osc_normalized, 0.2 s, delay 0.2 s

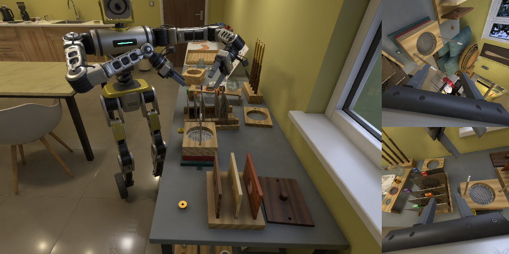R 385 179 290, 27 68 -68, 93 -37 0, 46. L 509 273 317, 28 -72 -63, 28 -57 77, 75. Base. Camera 1241 -235 653, -74 40 -55, 47 88 0

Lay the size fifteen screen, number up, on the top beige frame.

[-0.116, 0.229, -0.114, -0.029, -0.001, -0.041, 0.16, -0.023, 0.205, -0.037, -0.206, 0.083, 0.086, -0.37, 0.000, 0.000, 0.000]
